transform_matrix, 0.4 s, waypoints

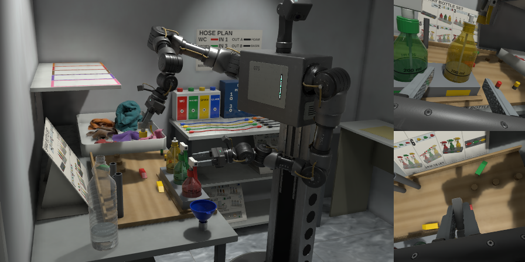R 547 -299 249, 47 -16 -87, -31 -95 0, 14. L 383 -138 108, 84 -52 -14, -53 -85 0, 88. Base. Camera 1287 1106 695, -56 -77 -29, -81 58 2
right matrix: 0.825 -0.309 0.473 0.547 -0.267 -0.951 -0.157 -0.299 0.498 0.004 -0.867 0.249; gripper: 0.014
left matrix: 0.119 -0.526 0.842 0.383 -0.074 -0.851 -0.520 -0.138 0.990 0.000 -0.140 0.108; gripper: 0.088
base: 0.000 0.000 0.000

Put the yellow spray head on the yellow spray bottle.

right matrix: 0.863 -0.069 0.500 0.522 -0.057 -0.998 -0.040 -0.264 0.502 0.006 -0.865 0.276; gripper: 0.000
left matrix: 0.119 -0.525 0.843 0.383 -0.074 -0.851 -0.520 -0.138 0.990 0.000 -0.140 0.108
